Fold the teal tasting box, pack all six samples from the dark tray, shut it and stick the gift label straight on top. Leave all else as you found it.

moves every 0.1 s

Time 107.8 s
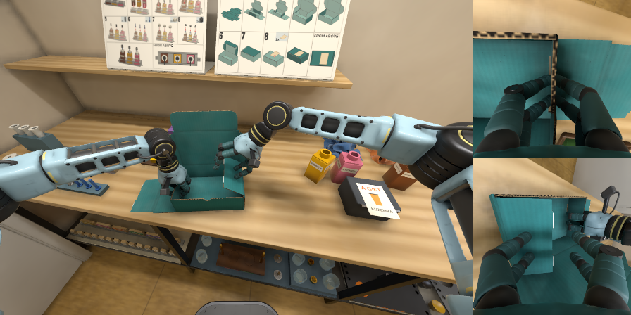C543 R491593336439579497421439497059t519462631i519537631m481537631r481462631e588545295 L448622333499600500400499494000t519506630i519494630m481497630r481509630e392555283 E500543

R482528499t499501500
R488527500500500499500
R492523500501500492500
R492520500501500484500
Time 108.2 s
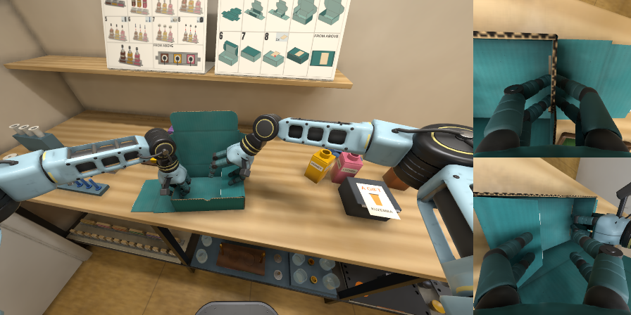C543 R487601336442582497418442496057t518464631i519537631m481537631r481464631e583547297 L448622333499600500400499494000t519506630i519494630m481497630r481509630e392555283 E500543

R491517500502500478500
R490516501502500475500r500499501e455479508
R492516501502500475500t501499500e453481506
R495516501501500474500e451485504
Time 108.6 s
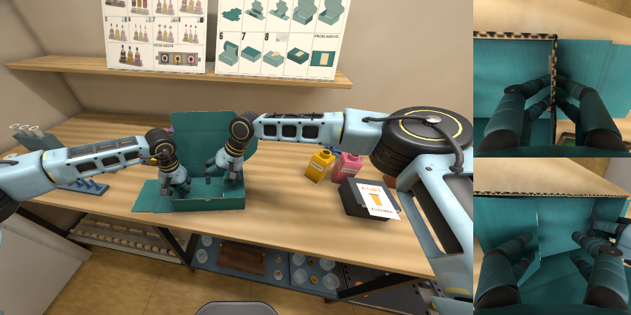C543 R485607336467594498406467495057t518464631i519537631m481537631r481464631e570541300 L448622333500600500400500494000t519506630i519494630m481497630r481509630e392555283 E500543

R497516501501500474500e450490502
R497515500502500475500r500498500
R498511500502500482500t500498500
hold
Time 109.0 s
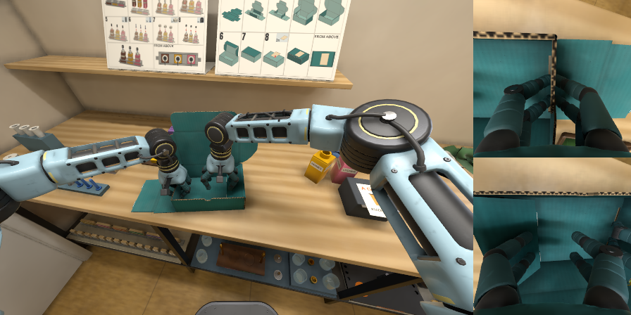C543 R485612336492600499400492495057t519464631i519537631m481537631r481464631e555539301 L448622333500600500400500494000t519505630i519494630m481497630r481509630e392555283 E500543

Rr500497500
hold
Rt500498500
Rr500497499
R501504501500492499500t500496500i500502500m500502500r500495499
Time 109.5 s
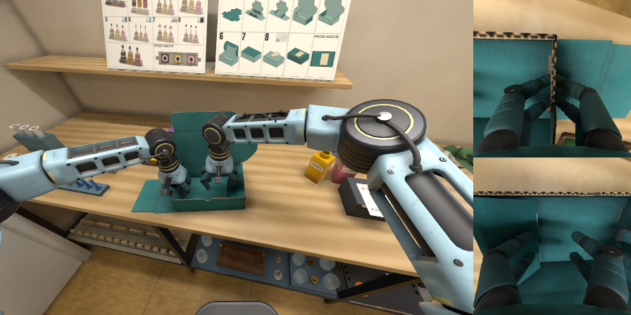C543 R485612336493600500400493495057t519463631i519537631m481537631r481463631e553539301 L448622333500600500400500494000t519505630i519494630m481497630r481509630e392555283 E500543

R501507501501477497500t500495500r500495499
R503511501501463495500r500495500
R504512501502454495500r500499500e494510502
R507512501501451496500t500495500r500501500e498507501
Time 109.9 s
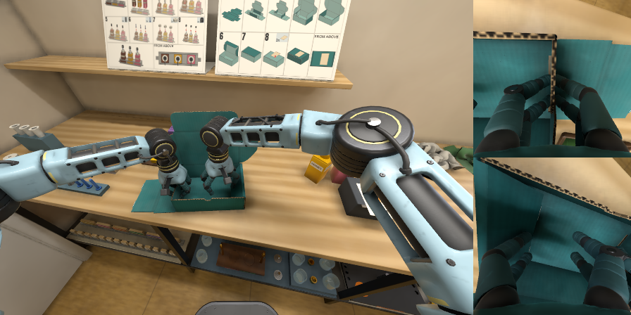C543 R485615336499600499410498456060t519462631i519538631m481538631r481459631e552541301 L448622333500600500400500494000t519505630i519494630m481497630r481509630e392555283 E500543

R509512501501450498500r500502500e502506502
R511511501500450498500e506507502
R513510502499450498500t499496500e507507502
R516510502498450496500
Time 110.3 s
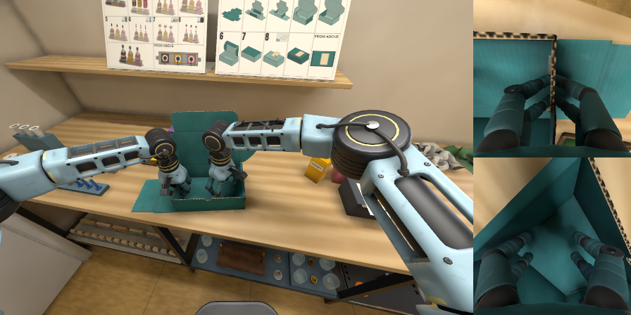C543 R489618336502600499449500414059t518463631i519538631m481539631r481460631e553543302 L448622333500600501400500494000t519505630i519494630m481497630r481509630e392555283 E500543

R518510503498451494500
R519509503498455494500t501493501
R518508503498463494500t501491501
R517507503499475495500t501489501
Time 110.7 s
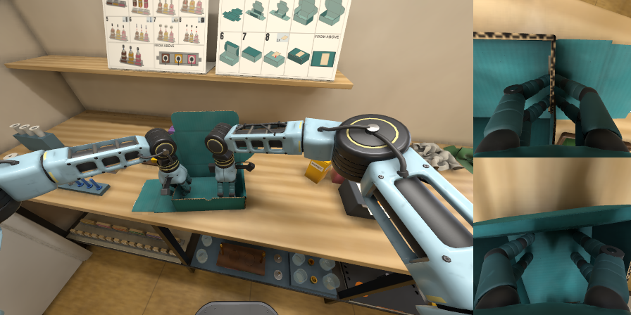C543 R493619336508600500498500400055t516467631i519538631m481539631r481460631e555545302 L449622334500600501400500494000t519505630i519493630m481497630r481508630e393555284 E500543

R516506504499487497500t502487501e505498500
R515504504t502487500e506497500
R514500503t502497500i500498500m500498500r500502500
R512497502t501509499i500487499m500488499r500513499 L498514500
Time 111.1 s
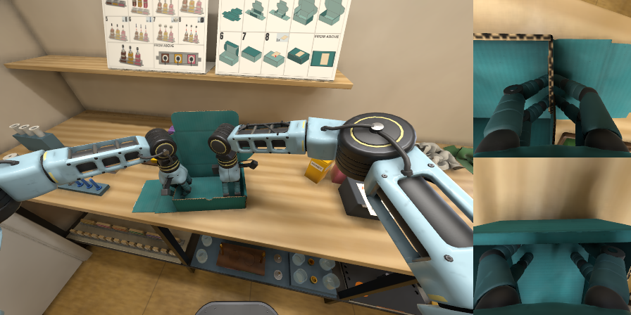C543 R496620336510600500505499400066t518456631i519539631m481538631r481461631e556545302 L449622333500600501400500494000t519505629i519493630m481497630r481508630e392555283 E500543

R509493502t501521497i500473495m500473495r500527495
R506493502t501530494i500460488m500462488r500539489
R505498502t501522496i500471492m500475493r500525493
R504503503t501505500i500492498m500498500r500503500
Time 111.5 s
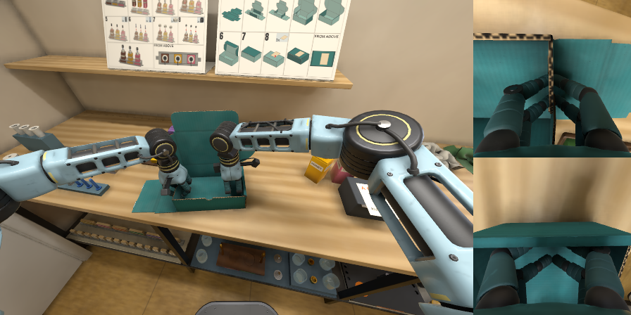C543 R497618336510600500505500400013t518481628i519510625m481506624r481493624e557544302 L449622333500600501400500494000t519505629i519493630m481496630r481508630e392555283 E500543

R503506502t500492502i500510503m500515505r500485505
R502507502t500489503i500516505m500519506r500481506
R501508502t500487502i500518505m500517504r500483504
R500507502t501490501i500517504m500513502r500487502
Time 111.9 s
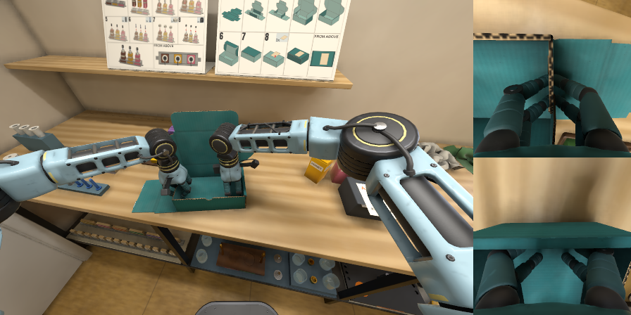C543 R497619336510599500505500400033t518472630i519521629m481525630r481475630e556544302 L449622333500600501400500494000t519505629i519493630m481497630r481508630e392555283 E500543

R499506501t501492501i500515503m500510501r500490501
Rt500494501i500512502m500508501r500493501
R498504501t500495501r500494501
R497503501i500506500m500504500
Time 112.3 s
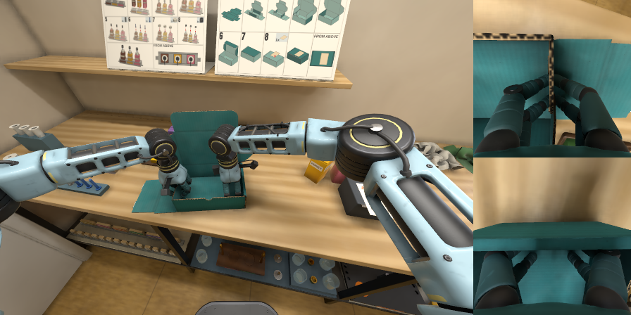C543 R496621336510599500505500400051t518465631i519532631m481534631r481466631e556545302 L448622333500600501400500494000t519505629i519493629m481497630r481508630e392555283 E500543

R496502501t500497500i500505500m500503500r500497500
R496501500r500498500
Rt500497500i500504500m500504500r500496500
hold
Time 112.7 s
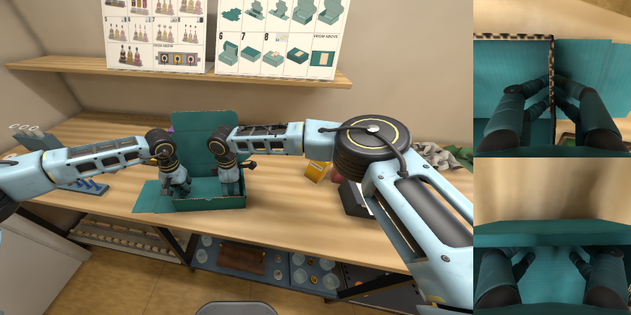C543 R495621336510599500505500400058t518462631i519537631m481537631r481463631e554546302 L448622333500600501400500494000t519505629i519493629m481497630r481508630e392555283 E500543

hold
hold
hold
R499481502500499502500
R499462503500499505500e511481497
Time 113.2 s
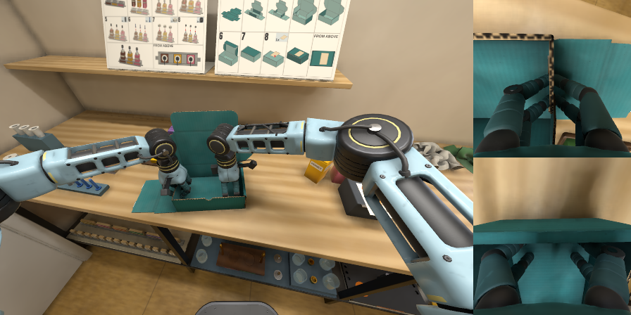C543 R495618336509600500505500400060t518461631i519538631m481538631r481462631e555545302 L448622333500600501400500494000t519505629i519493629m481497630r481508630e392555283 E500543

R500446503500499507500e517474495
R503445502500499508500
R509462502
R514484502499500503500
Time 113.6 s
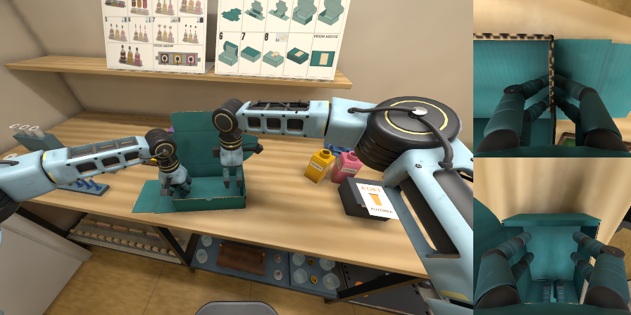C543 R497602337501600501506501400060t518461631i519538631m481538631r481462631e561537300 L448622333500600501400500494000t519505629i519493629m481497630r481508630e392555283 E500543

R512502502
R507509502
R502512501
R500512501
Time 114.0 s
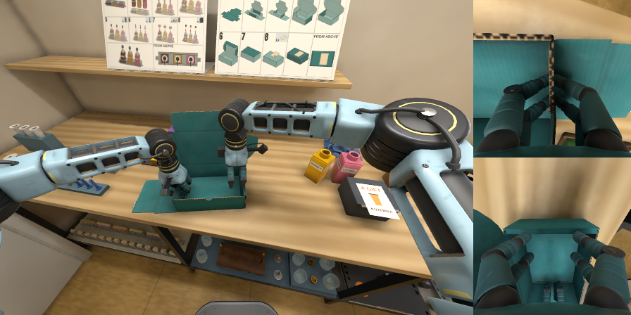C543 R499603337500600501506501400061t518461631i519538630m481538631r481462631e565538301 L448622334500600501400500494000t519505629i519493629m481497630r481508630e392555283 E500543

R500513501i500501501
R500514501 L498515500
R500515501
hold
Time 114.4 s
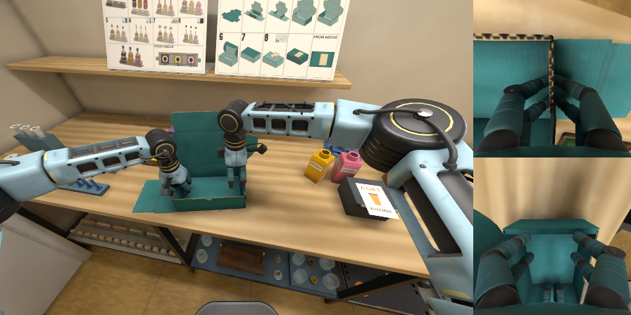C543 R499603337502600501506501400061t518461630i519538630m481538631r481462631e564538301 L448622334500600501400500494000t519505629i519493629m481497630r481508630e392555284 E500543

Rt501501501i500502502
hold
Ri500503503
hold
Rt500502501
Ri500504503
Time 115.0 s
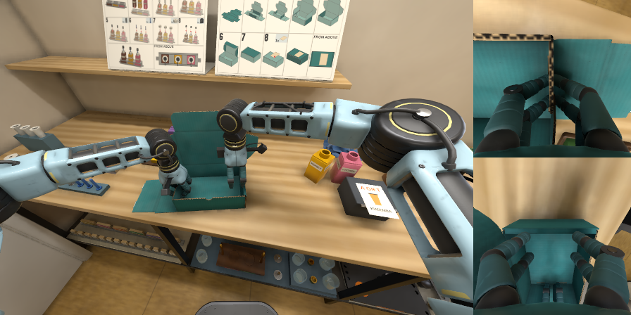C543 R499603337502600500506500400061t519460631i519537631m481538631r481462631e564538301 L448622334500600501400500494000t519505629i519493629m481497630r481508630e392555284 E500543

Rt500502501
R500516502
R500517502i500505502
R500518502
R500519502t500502501
hold
Ri500505502 L498516500
hold
Ri500506502
hold
R500517501i500506501
R496507501
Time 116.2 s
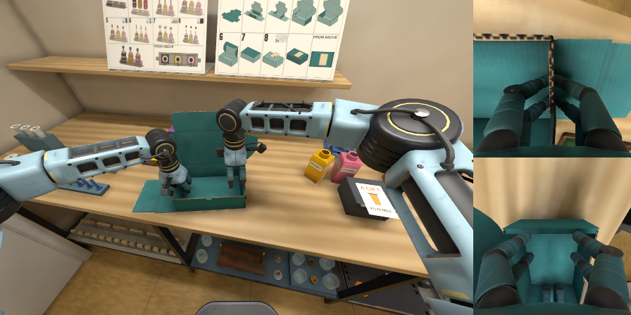C543 R499603338503600500506500400060t519461631i519538631m481538631r481462631e563538301 L448622334500600501400500494000t519505629i519493629m481497630r481508630e392555284 E500543

R491499501t500502500e497496499
R487509501500500500500
R486523501500500497500i500505501
R490537501501500493500t500499500i500499500
